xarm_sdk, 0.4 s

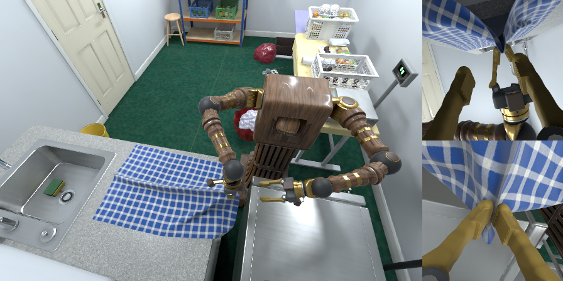R 556 -237 1000, 1 0 -100, -100 1 -1, 2. L 529 -105 1031, 9 -90 -43, 99 10 0, 49. Camera 876 -213 1796, -58 -17 -79, -23 97 -4
right.set_servo_cartesian([556.2, -237.4, 1000.4, -179.6, -0.3, -90.6])
right.set_gripper_position(17)
left.set_servo_cartesian([528.7, -104.8, 1031.0, -179.4, 64.8, 96.3])
left.set_gripper_position(413)

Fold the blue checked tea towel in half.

right.set_servo_cartesian([554.6, -224.1, 1007.3, -179.6, -0.2, -90.3])
right.set_gripper_position(0)
left.set_servo_cartesian([553.6, -151.1, 997.2, -179.8, 66.0, 95.4])
